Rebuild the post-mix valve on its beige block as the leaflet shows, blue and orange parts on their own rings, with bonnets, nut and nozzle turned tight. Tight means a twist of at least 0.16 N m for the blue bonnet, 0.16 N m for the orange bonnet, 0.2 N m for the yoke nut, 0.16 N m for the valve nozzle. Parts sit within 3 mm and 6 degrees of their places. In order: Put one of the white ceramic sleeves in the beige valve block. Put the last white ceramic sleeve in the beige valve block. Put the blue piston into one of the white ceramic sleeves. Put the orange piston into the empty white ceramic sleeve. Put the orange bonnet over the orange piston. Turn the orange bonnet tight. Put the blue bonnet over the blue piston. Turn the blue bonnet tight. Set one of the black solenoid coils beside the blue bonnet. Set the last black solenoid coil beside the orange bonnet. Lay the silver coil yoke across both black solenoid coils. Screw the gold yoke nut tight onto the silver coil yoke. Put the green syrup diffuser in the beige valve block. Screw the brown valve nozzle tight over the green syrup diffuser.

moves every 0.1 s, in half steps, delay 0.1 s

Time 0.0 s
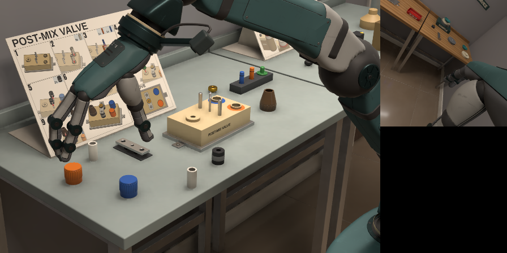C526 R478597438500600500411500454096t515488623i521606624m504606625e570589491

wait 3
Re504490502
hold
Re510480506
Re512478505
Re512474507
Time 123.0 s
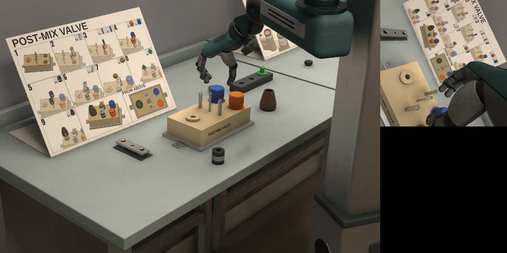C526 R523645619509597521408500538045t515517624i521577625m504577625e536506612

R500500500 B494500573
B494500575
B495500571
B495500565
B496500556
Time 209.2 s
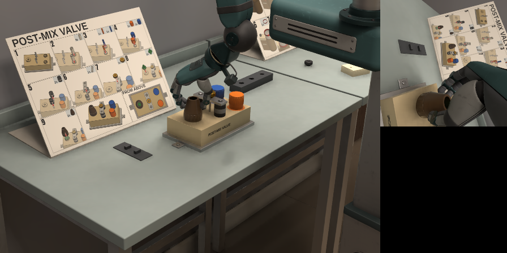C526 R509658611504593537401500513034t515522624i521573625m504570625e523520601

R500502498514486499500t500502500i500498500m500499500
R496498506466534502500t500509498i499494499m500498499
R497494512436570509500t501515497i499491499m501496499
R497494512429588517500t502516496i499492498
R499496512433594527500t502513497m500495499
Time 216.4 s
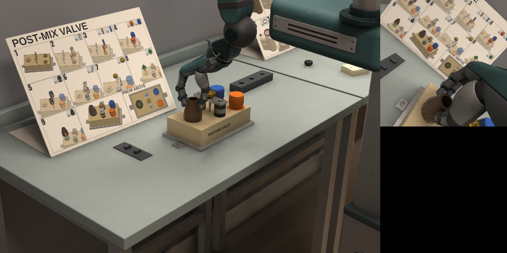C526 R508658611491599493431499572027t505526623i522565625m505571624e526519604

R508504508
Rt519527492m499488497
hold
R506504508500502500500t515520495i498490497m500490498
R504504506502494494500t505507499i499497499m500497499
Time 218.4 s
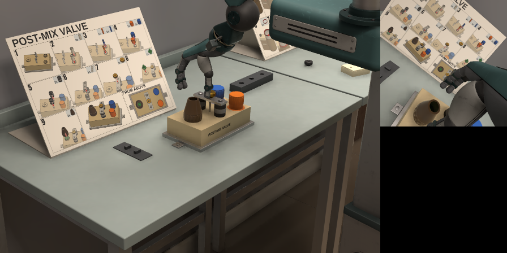C526 R509646611494600494428500570068t511506624i522588626m505588625e531506601

R513438487508484492500
R510452492506488494500i499501500
R508468494
R504484496500498498500
R502494498
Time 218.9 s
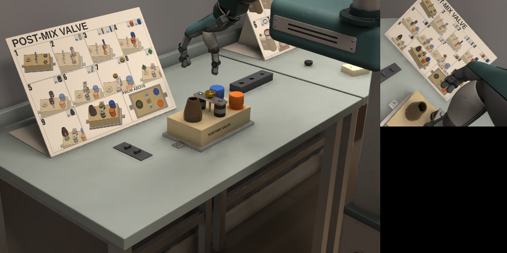C526 R513631609500600500420500560070t514504625i521589626m505589625e538491594

hold
R500500500
hold
hold
hold
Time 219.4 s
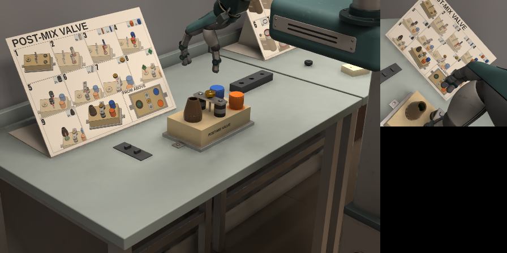C526 R513631608500600500420500560070t514504625i521589626m505589625e539490594

hold
hold
hold
hold
hold
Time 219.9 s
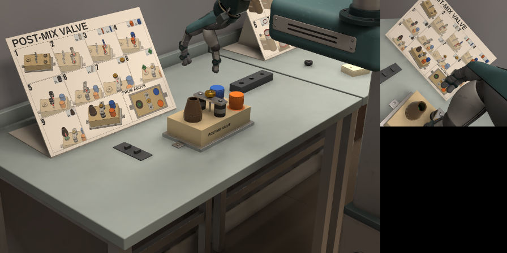C526 R513631608500600500420500560070t514504625i521589626m505589625e539490594

done
